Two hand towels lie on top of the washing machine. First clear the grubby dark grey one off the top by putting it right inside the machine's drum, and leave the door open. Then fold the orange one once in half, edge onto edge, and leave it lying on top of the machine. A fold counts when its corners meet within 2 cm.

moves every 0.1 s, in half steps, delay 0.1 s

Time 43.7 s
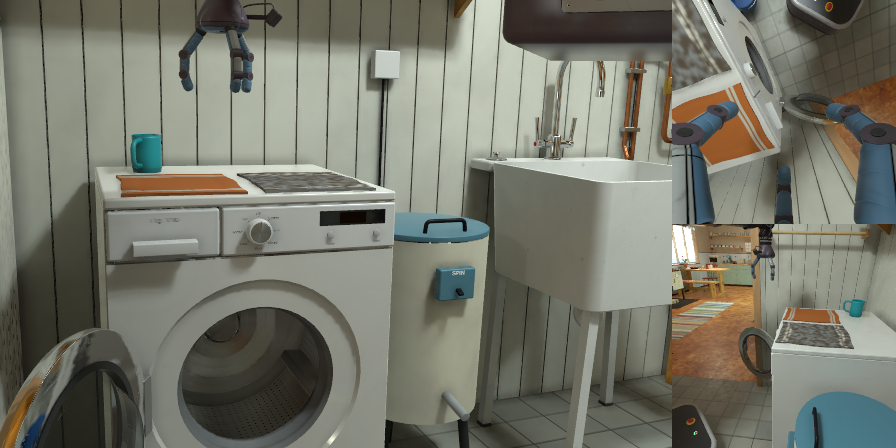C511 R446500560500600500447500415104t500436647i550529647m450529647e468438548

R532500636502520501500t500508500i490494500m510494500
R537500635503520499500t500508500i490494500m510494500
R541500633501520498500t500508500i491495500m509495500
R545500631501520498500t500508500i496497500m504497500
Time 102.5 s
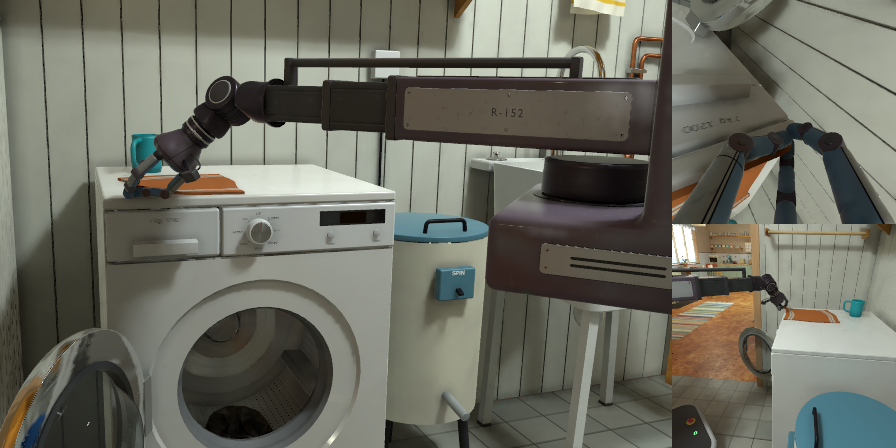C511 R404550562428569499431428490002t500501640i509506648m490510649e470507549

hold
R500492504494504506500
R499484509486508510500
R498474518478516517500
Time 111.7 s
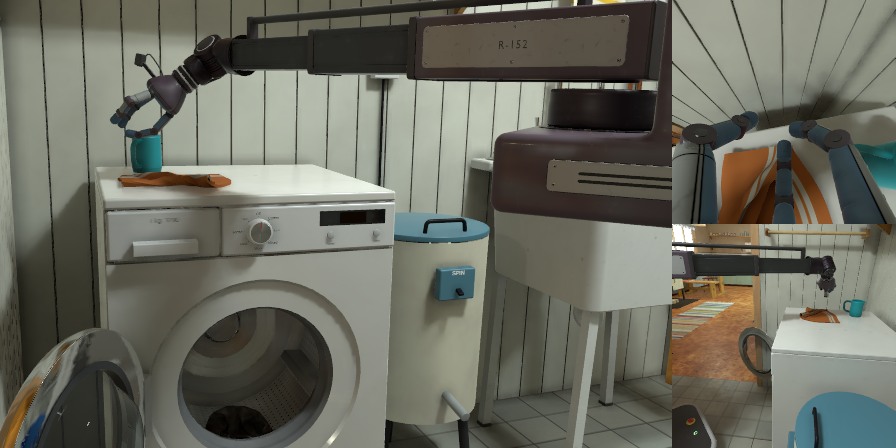C511 R383523624424564488513533593032t500459647i513508646m487508647e448484613

R540520490545472493500
R540520490543470492500
R540518490543470492500
R539518491541468491500
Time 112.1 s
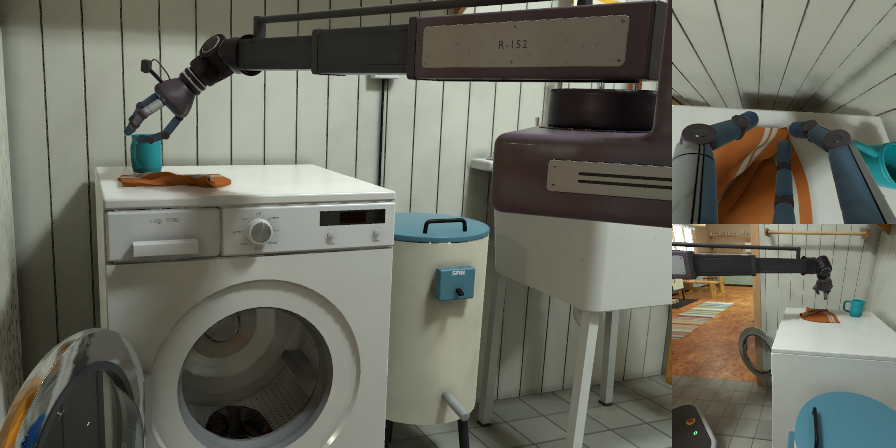C511 R389526623427568492501513599032t500459647i513508646m487508647e451484610

R540518493541468491500
R539518491540468490500
R541518491540468490500
R540518490538466489500
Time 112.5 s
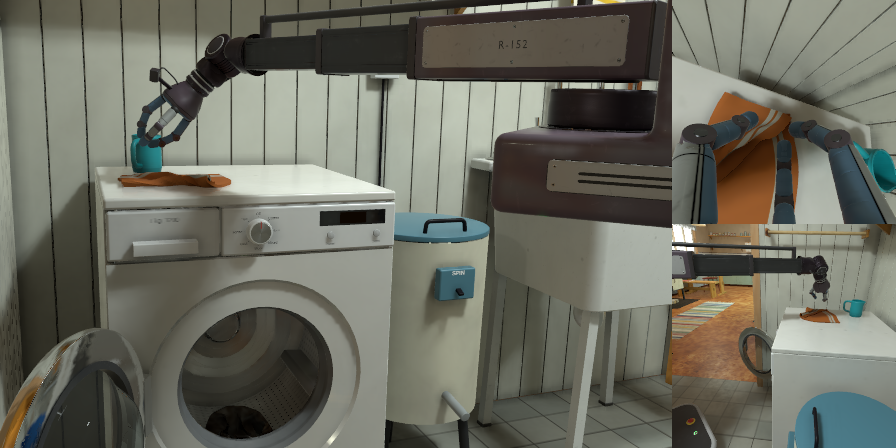C511 R396529621432573496482488598032t500459647i513508646m487508647e456484606

R540518490538466489500
R539518491536466488500
R539518491536464488500
R540516490535464487500
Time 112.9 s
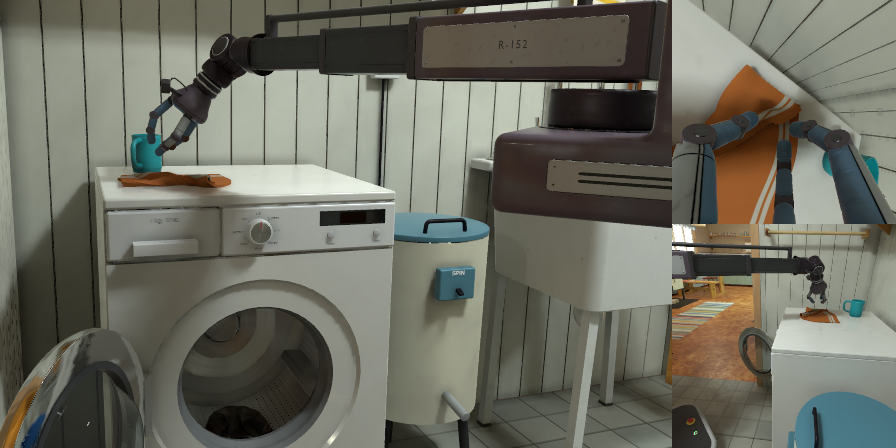C511 R401532620437577499465473590032t500459647i513508646m487508647e458484603

R541516491535462487500
R541516491533462485500
R541516491533462485500
R539516491531462484500
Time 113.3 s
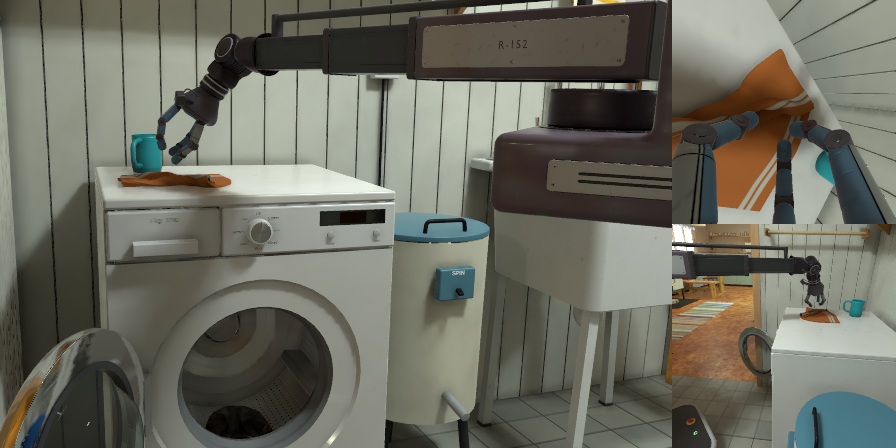C511 R409535619443582502444459572032t500459647i513508646m487508647e462484599

R539514491530460486500
R539514491529460485500
R541514491529458485500
R541514491527458484500
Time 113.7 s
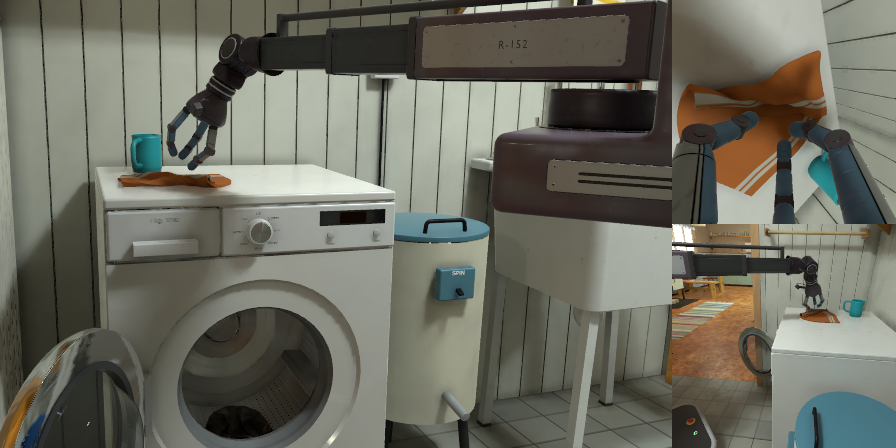C511 R415537617449586504427454551032t500459647i513508646m487508647e465484597

R540512490527460484500
R536512492523464486500
R528510494518470487500
R518506497512480493500
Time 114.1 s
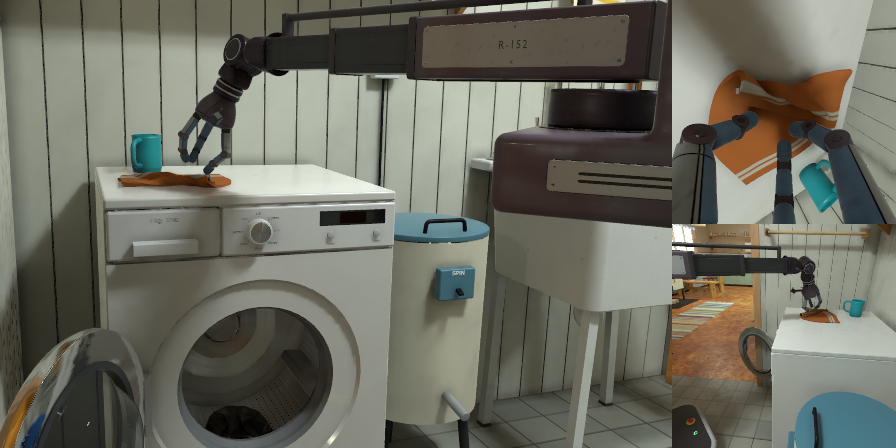C511 R421539616455589506415455528032t500459647i513508646m487508647e467484594

hold
R503500499
hold
hold
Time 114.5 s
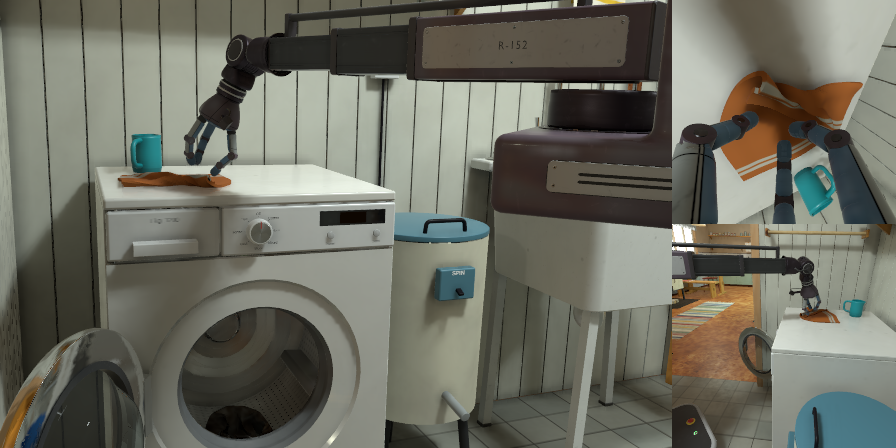C511 R423540616456590507413456520032t500459647i513508646m487508647e468484594

hold
Rt500491500i494496500m507496500
hold
hold
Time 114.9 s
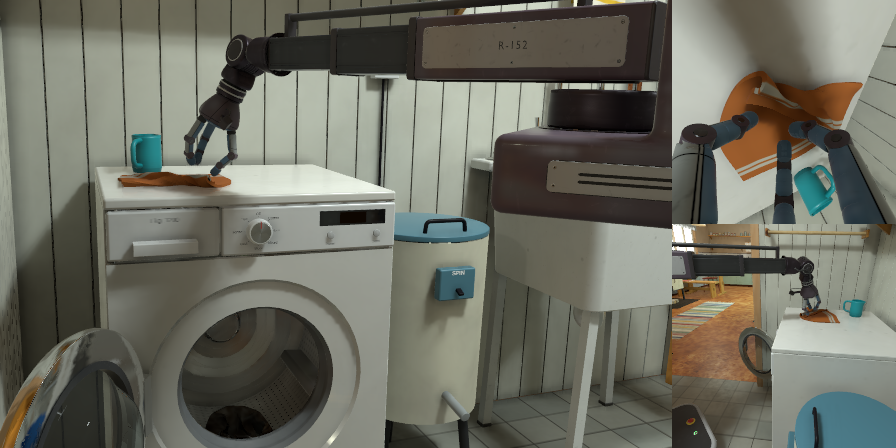C511 R423540616456590507413456520032t500457647i512507647m488507647e468484594

Rt500497500i497499500
Rm501499500
hold
hold
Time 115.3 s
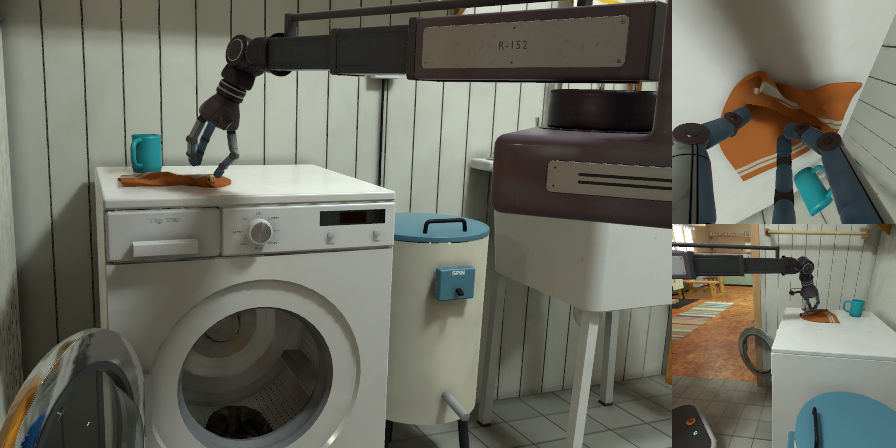C511 R423540616456590507413456520029t500450647i508504647m493504647e468484594

hold
hold
hold
R500506500500500493500
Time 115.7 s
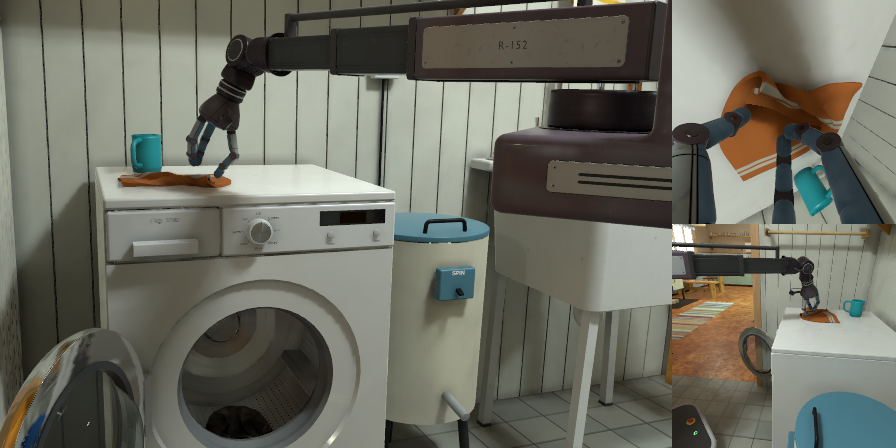C511 R423540616456590507413456520029t500450647i508504647m493504647e468484594

R498512499498500485500
R497520498497498475500
R495524497495498466500
R495524497496498462500
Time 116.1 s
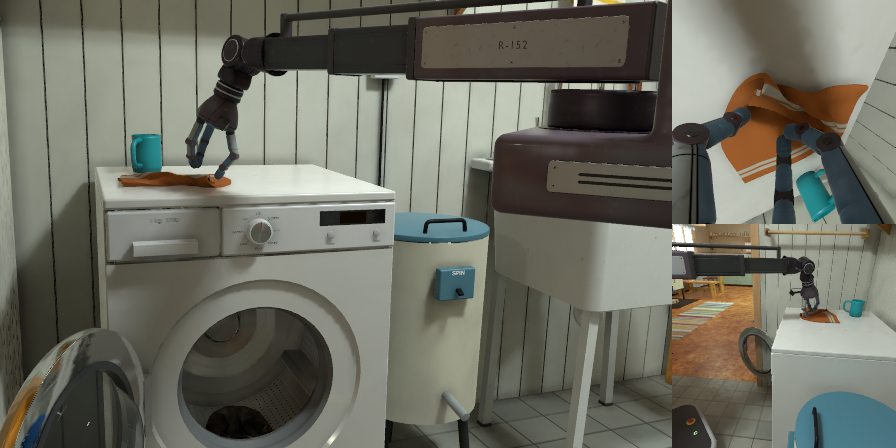C511 R423542615463593506409463520029t500450647i508504647m493504647e462484595

R494520494495498459500
R493516488494498458500
R492512483494500461500
R492508479494500465500
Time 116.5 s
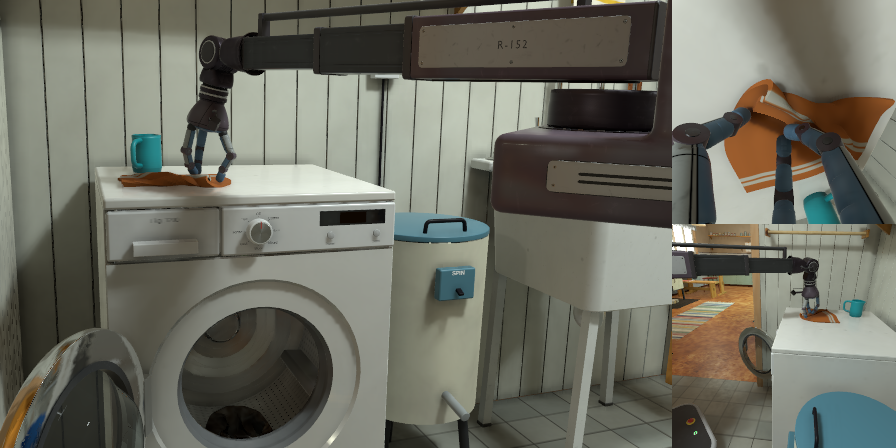C511 R423545614484599503403484520029t500450647i508504647m493504647e450484596

R493504477497502472500
R495502482497500482500
hold
hold
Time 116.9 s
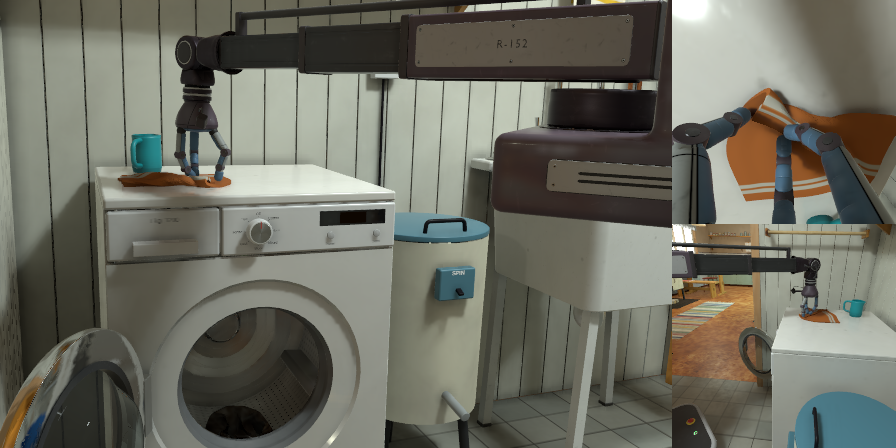C511 R422546611498600501402498521029t500450647i507504647m493504647e443484595

hold
hold
hold
R498502499
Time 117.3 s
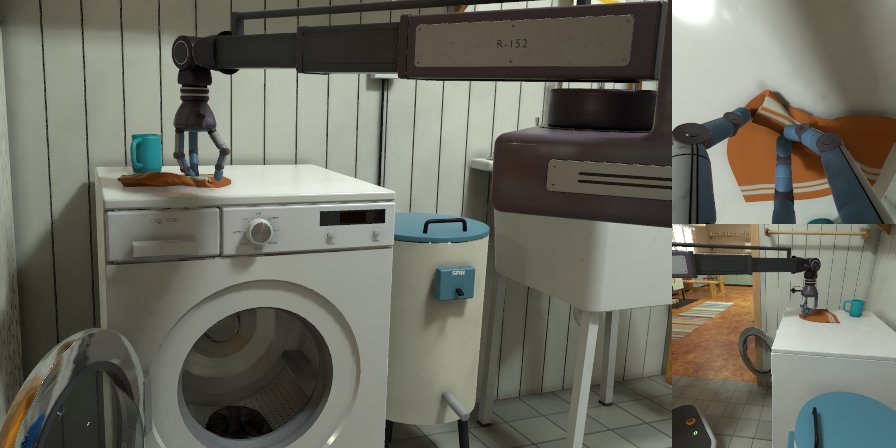C511 R422546611499600501402499521029t500450647i507504647m493504647e442484595

hold
R500504500
R500506500
R500508500
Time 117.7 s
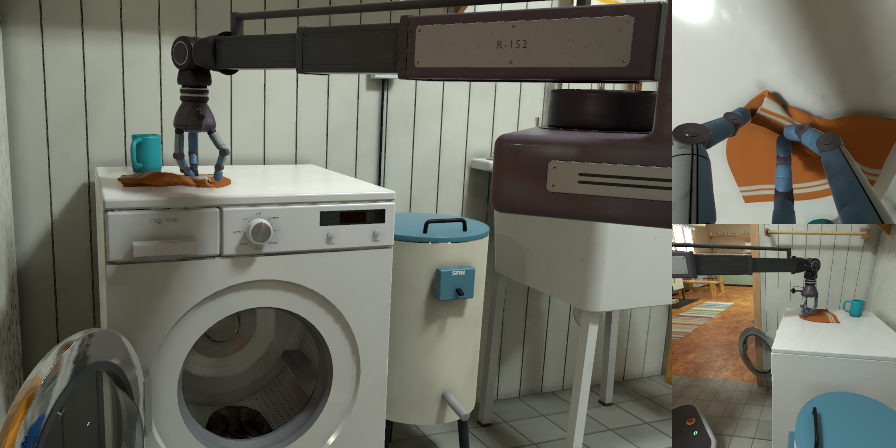C511 R422546611499600501402499521029t500450647i507504647m493504647e442485595

R500510500
R500510500
R500512500
R500512500
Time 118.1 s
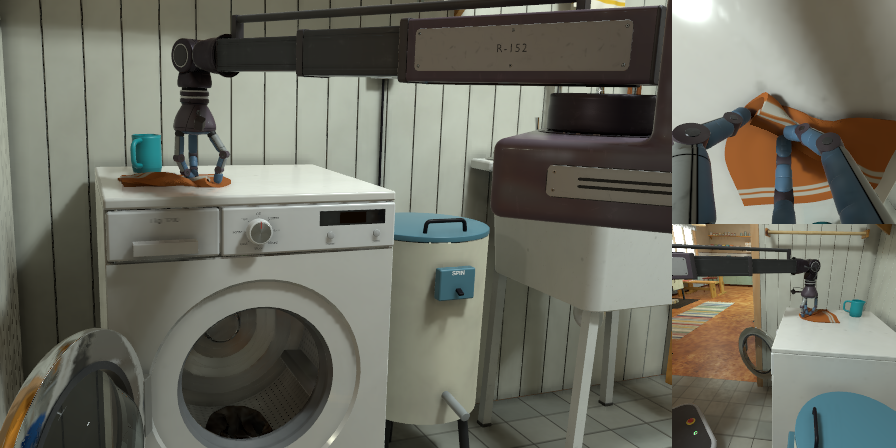C511 R422547611499600500402499521028t500450647i507504647m493504647e442486595

R500500500e500500500
hold
hold
hold
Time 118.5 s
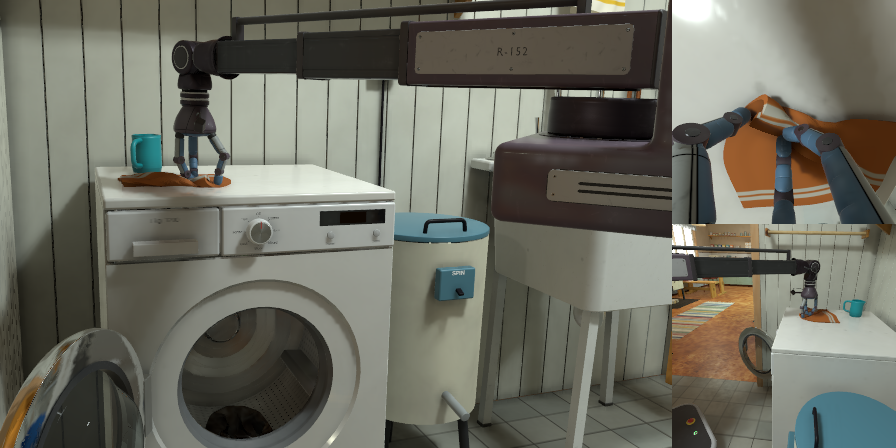C511 R422548611499600500402499521028t500450647i506504646m492504647e442486595

hold
hold
Rt500502500
Rt500517500
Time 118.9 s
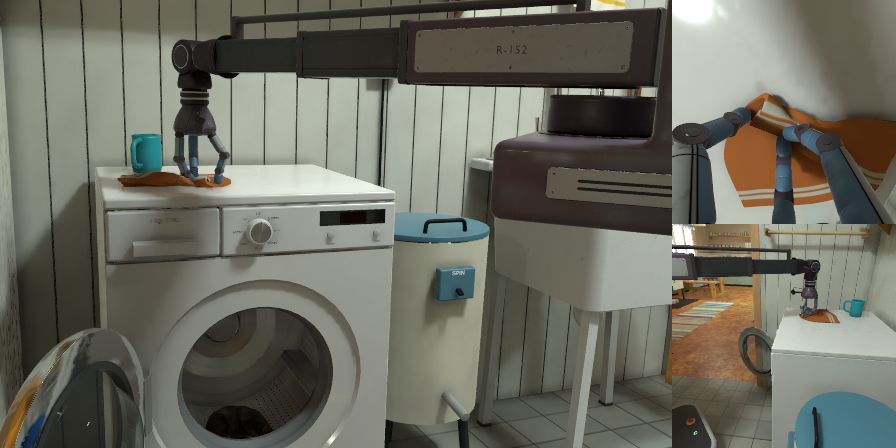C511 R422548611499600500402499521028t500450647i506504646m492504647e442486595

Rt500509503
Rt500517499
Rt500518498
Rt500519496
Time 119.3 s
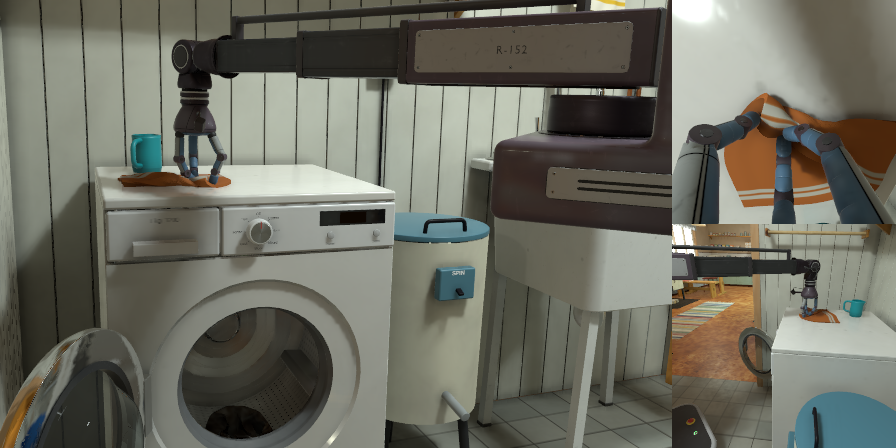C511 R422548611499600501402499521020t500462649i506504646m492504647e442486595

Rt500517497
Rt500516496
Rt500515496
Rt500516494
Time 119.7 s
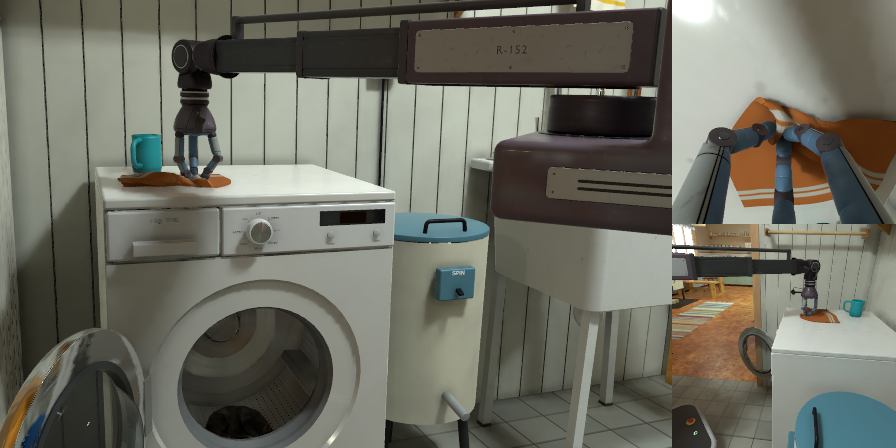C511 R422548611499600501402499521005t500484645i506504646m492504647e442486595

Rt500517493
Rt500517492
Rt500518491
Rt500518490
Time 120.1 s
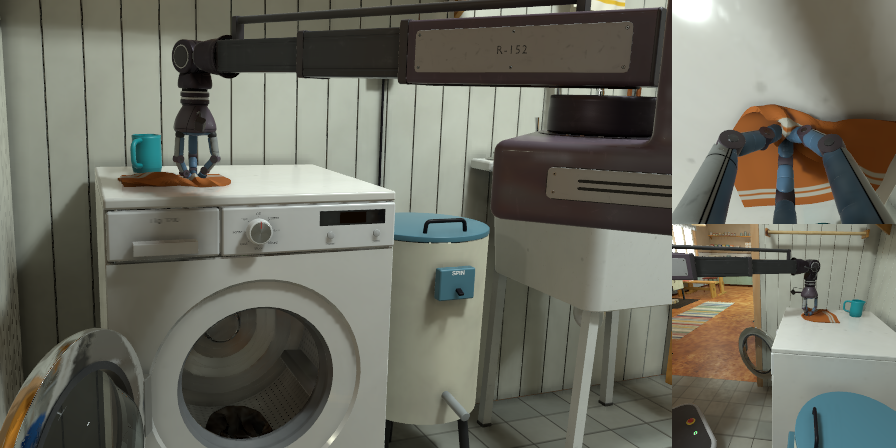C511 R422548611499600500402499521004t500490645i506508647m493507648e442486595

hold
hold
hold
R497500501507500504500
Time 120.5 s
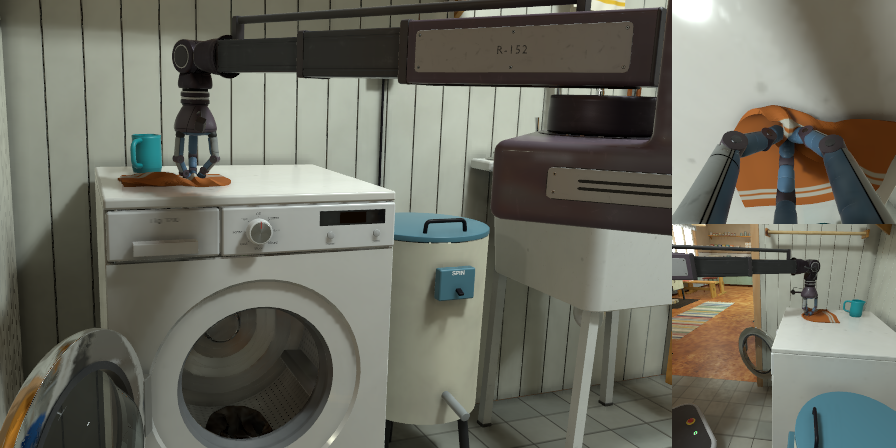C511 R422548611499600500402499521004t500492645i506510647m493508648e442486595

R499500502515500510500
R500496504526500514500
R500490512535500520500
R500484522540500523500
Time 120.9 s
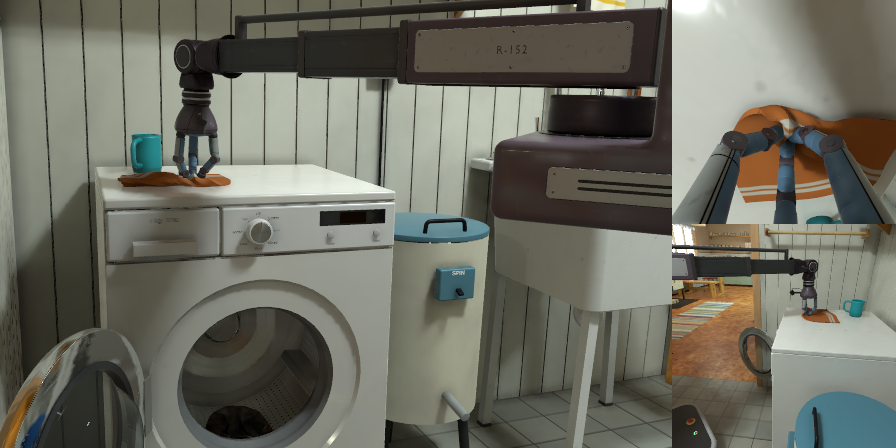C511 R422547611495600508402493520005t500493645i506510647m492509648e446486589

R503478533542498524500
R505474548541490521500
R504472564538480515500
R503474580536470506500
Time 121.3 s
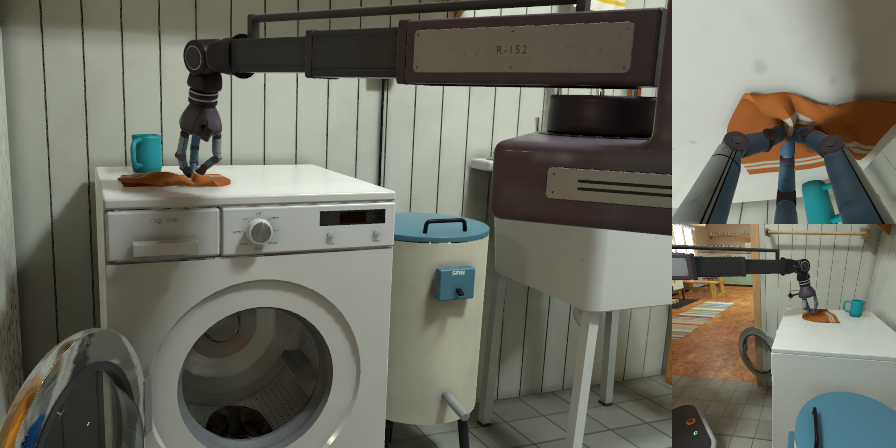C511 R422544617482594529404477515005t500494644i507511648m492510648e453486584

R502478589532464499500
R502484601526460493500
R502490608520460487500
R503496606514462485500
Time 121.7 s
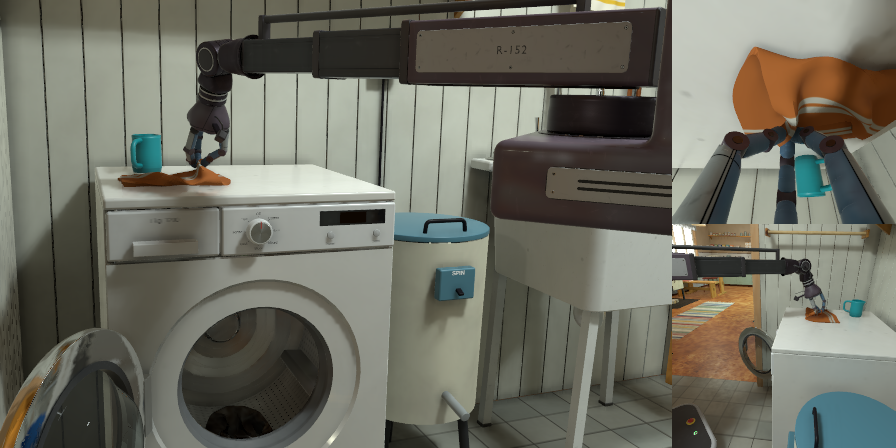C511 R422541631476589540403477492005t500495644i506512648m492510649e456486592

R502498596511466486500
R503500578509472487500
R503500559506478490500
R502500537
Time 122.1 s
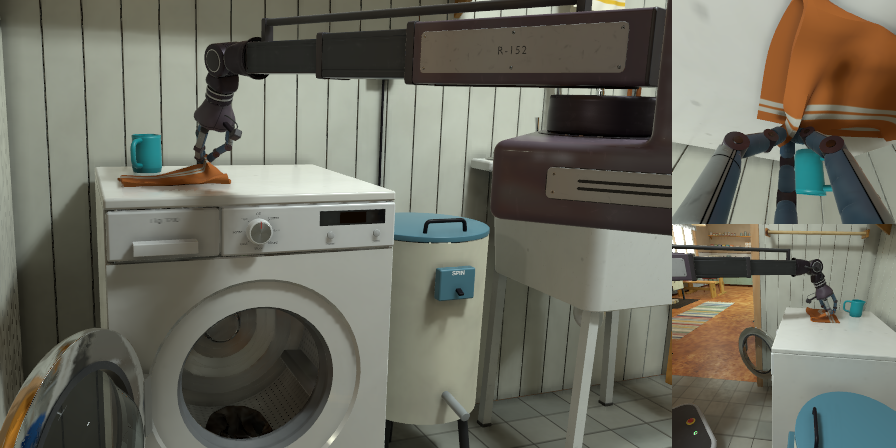C511 R422540645475588541404484475005t500495644i506512648m492510649e456486602

hold
hold
hold
hold
